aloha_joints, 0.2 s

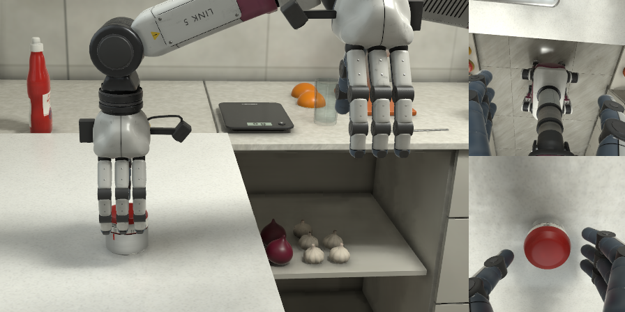R joints 108 -16 -25 47 -148 66 82, 682 -179 64, 0 0 -100, -1 100 0, 85, tips 0 -52 145, 23 51 147, 0 51 147, -23 51 147. L joints 133 22 71 108 126 78 -15, 413 46 265, 0 0 -100, 0 -100 0, 126, tips 0 76 145, 23 -74 147, 0 -74 147, -23 -74 147. Torso joints 262. Camera 641 780 493, -11 -93 -34, -99 11 3
[2.316, 0.386, 1.236, 1.884, 2.200, 1.369, -0.253, 1.00, 0.000, 0.076, 0.145, 0.023, -0.074, 0.147, 0.000, -0.074, 0.147, -0.023, -0.074, 0.147, 1.890, -0.279, -0.439, 0.813, -2.591, 1.148, 1.439, 0.68, 0.000, -0.052, 0.145, 0.023, 0.051, 0.147, 0.000, 0.051, 0.147, -0.023, 0.051, 0.147, 0.262]

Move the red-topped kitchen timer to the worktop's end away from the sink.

[2.316, 0.386, 1.236, 1.884, 2.200, 1.369, -0.253, 1.00, 0.000, 0.076, 0.145, 0.023, -0.074, 0.147, 0.000, -0.074, 0.147, -0.023, -0.074, 0.147, 1.868, -0.280, -0.442, 0.811, -2.584, 1.125, 1.437, 0.64, 0.000, -0.050, 0.145, 0.023, 0.047, 0.147, 0.000, 0.047, 0.147, -0.023, 0.047, 0.147, 0.262]
